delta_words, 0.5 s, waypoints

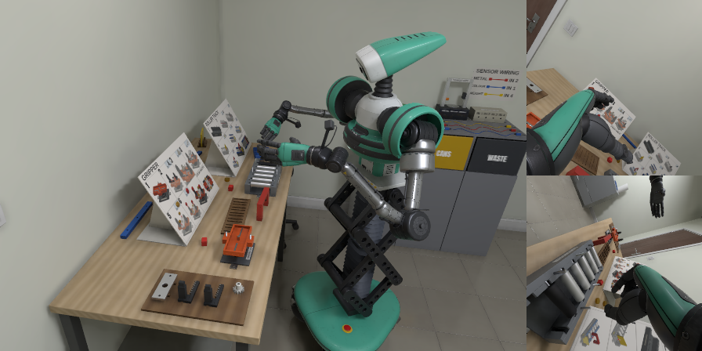R 25 693 1626, -57 80 -16, 0 -19 -98, 14, tips 15 26 124, 15 67 125, 7 43 74, -10 40 66, -21 39 59. L 57 460 1115, -41 10 91, 91 2 41, 96, tips 15 12 123, 21 -106 124, 4 -106 125, -13 -107 122, -28 -104 102. Base. Camera 1686, 1 47 88, 100 -3 0

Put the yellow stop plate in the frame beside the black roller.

R away 1 tipaway 0t500500500i500500500m500500500r500500500l500500500 L away 2 tipaway 0 B453412598
